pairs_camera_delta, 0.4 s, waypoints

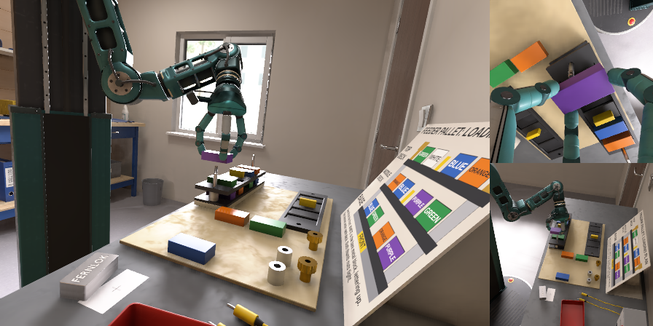R -54 -26 619, -10 98 17, -14 -18 97, 55, tips 0 -26 152, 48 28 152, -23 13 153. Base. Camera 235, 10 -98 -17

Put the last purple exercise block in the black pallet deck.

position x=+30 y=+33 z=+73 rotation rx=+0.4 ry=+0.0 rz=+0.1 grip=-15 thumb thumb_x=+0 thumb_y=+11 thumb_z=-4 index index_x=-13 index_y=-7 index_z=-1 middle middle_x=+14 middle_y=-11 middle_z=-7 | base forward=+0 left=+0 turn_left=+0.0
